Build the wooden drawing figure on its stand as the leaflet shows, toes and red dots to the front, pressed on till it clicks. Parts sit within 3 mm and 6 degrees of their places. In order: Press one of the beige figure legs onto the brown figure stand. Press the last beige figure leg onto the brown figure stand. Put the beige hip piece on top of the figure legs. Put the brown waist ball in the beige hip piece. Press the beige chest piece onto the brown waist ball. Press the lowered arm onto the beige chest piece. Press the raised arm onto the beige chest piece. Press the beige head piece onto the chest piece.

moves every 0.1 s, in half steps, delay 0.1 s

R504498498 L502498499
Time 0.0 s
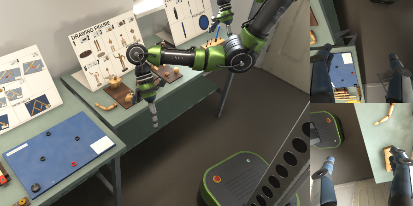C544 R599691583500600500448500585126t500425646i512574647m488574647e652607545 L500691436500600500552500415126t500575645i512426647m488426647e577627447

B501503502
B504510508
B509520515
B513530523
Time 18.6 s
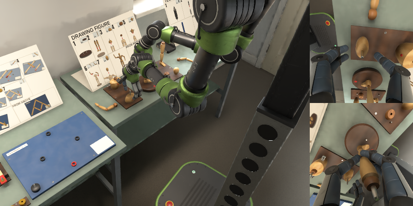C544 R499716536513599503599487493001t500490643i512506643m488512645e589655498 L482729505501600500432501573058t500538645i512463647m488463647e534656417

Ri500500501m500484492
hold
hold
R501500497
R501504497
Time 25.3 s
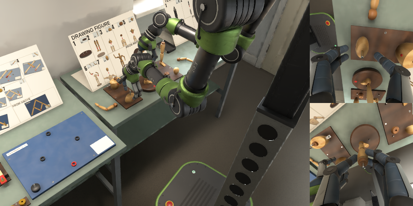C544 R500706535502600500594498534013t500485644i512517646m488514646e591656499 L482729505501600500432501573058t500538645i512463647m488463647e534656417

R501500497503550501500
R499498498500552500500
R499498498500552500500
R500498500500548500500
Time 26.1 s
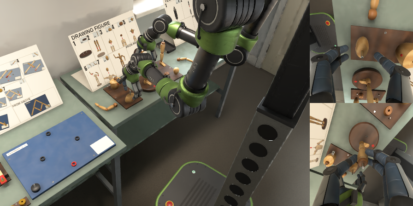C544 R499706535502600501599498485013t500485644i512517646m488514646e594656496 L482729505501600500432501573058t500538645i512463647m488463647e534656417

Rt500498500i500502500m500502500
Rt500497500i500503500m500503500
Rt500496500i500504500m500504500
Rt500487500i500512500m500513500
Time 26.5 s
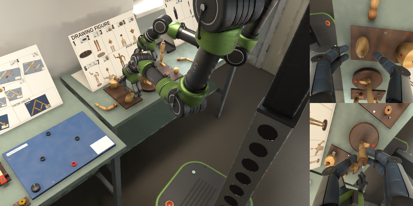C544 R499706535502600501599498483018t500483645i512519647m488516646e594656496 L482729505501600500432501573058t500538645i512463647m488463647e534656417

Rt500487500m500513500
Ri500508500
Rt500496501
R501500497500498500500
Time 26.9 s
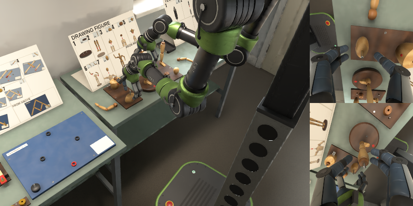C544 R499706536502600501599498483041t500471645i512529647m488528646e594656496 L482729505501600500432501573058t500538645i512463647m488463647e534656417

R501498497498486501500
R502498499498472501500m500501501
R502498499498462501500
R502498499498458501500
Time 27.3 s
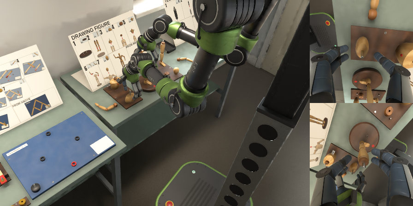C544 R499706535502600501599498487045t500468646i512531647m488530646e594656496 L482729505501600500432501573058t500538645i512463647m488463647e534656417

R504498498498456501500
R502498499499454503500
R502498499499454503500
R502496499499458503500
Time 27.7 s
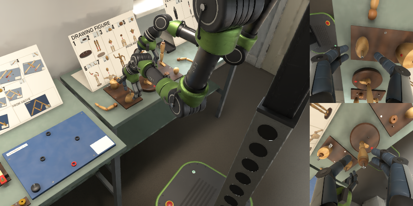C544 R500706535501600500599499513046t500468646i512531647m488531647e593656498 L482729505501600500432501573058t500538645i512463647m488463647e534656417

R502496499498470501500
R502498499498482501500
hold
hold
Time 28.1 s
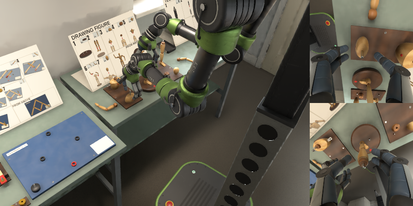C544 R500706535500600500595500531046t500468646i512531647m488531647e592656499 L482729505501600500432501573058t500538645i512463647m488463647e534656417

R501498497
Rt500505500i500496500m500495500
Rt500506500i500495500m500494500
Rt500506500i500495500m500494500
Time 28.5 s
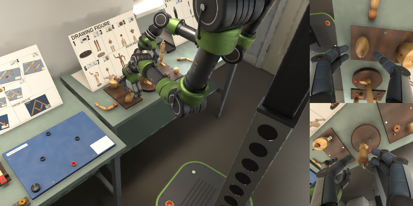C544 R500706535500600500595500533044t500469646i512530647m488531647e592656499 L482729505501600500432501573058t500538645i512463647m488463647e534656417

Rt500506500i500495500m500494500
Rt500506500i500495500m500494500
Rt500506500i500495500m500494500
Rt500506500i500495500m500494500
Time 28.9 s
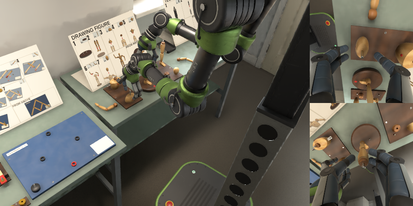C544 R500706535500600500595500533027t500478646i512523647m488522647e592656499 L482729505501600500432501573058t500538645i512463647m488463647e534656417

Rt500506500i500495500m500494500
Rt500506500i500495500m500494500
Rt500501500i500495500m500499500
Rt500505498i500497499m500496498
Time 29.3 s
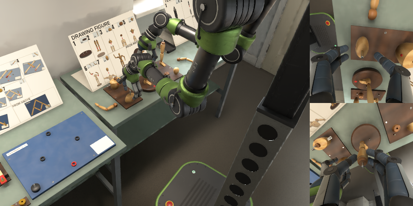C544 R500706535500600500595500533018t500483646i512519647m488517647e592656499 L482729505501600500432501573058t500538645i512463647m488463647e534656417

Rt500512495i500492497m500491496
Rt500518492i500489495m500487495
Rt500516493i500488496
Ri500488496
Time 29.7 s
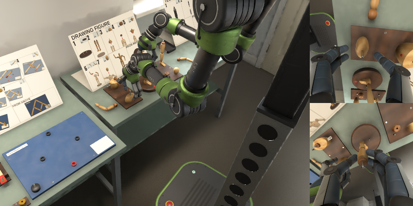C544 R500706535500600500595500533015t500485645i512518646m488516646e592656499 L482729505501600500432501573058t500538645i512463647m488463647e534656417

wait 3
R502498499502512499500
R501498497502526499500
R503498496503536501500
R502498495503538501500
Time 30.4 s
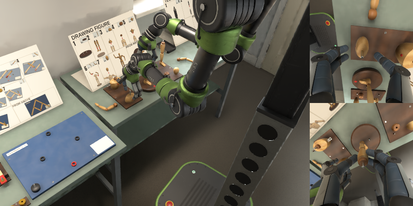C544 R500706535501600500596499528015t500485645i512518646m488516646e592656499 L482729505501600500432501573058t500538645i512463647m488463647e534656417

R501498497503528501500
hold
hold
R502498499
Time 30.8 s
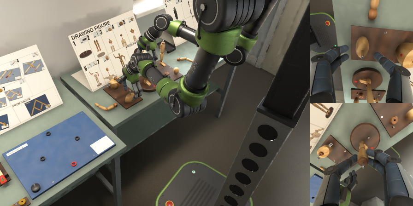C544 R500706535500600501599499511015t500485645i512518646m488516646e594656497 L482729505501600500432501573058t500538645i512463647m488463647e534656417

hold
hold
R501504497
R501508497
R501510497
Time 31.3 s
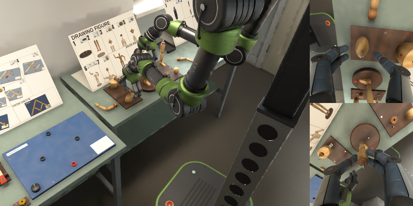C544 R500706535500600501599499511015t500485645i512518646m488516646e594656497 L482729505501600500432501573058t500538645i512463647m488463647e534656417

R502506499
R502500499t500516493i500486495m500486495
R502496499i500485495m500485495
R502494499
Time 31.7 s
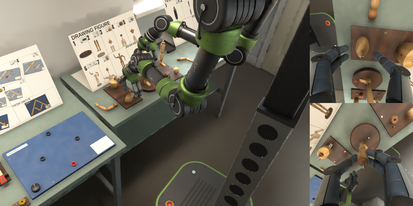C544 R500706535500600501599499511015t500485645i512518646m488516646e594656497 L482729505501600500432501573058t500538645i512463647m488463647e534656418

Ri500485494
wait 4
R502492499
hold
hold
hold
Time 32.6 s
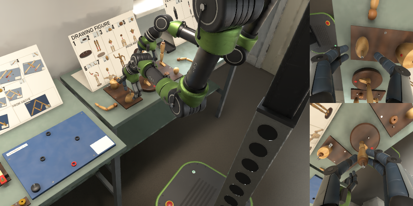C544 R500706535501600501599499511015t500485645i512518646m488516647e594656497 L482729505501600500432501573058t500538645i512463647m488463647e534656417

R501496497t500513495i500488496m500489496
Rt500504499i500496499m500496499
R501498497t500499500i500501500m500501500
R502494499t500498500i500502500m500502500
R502472499t500497500i500503500m500503500
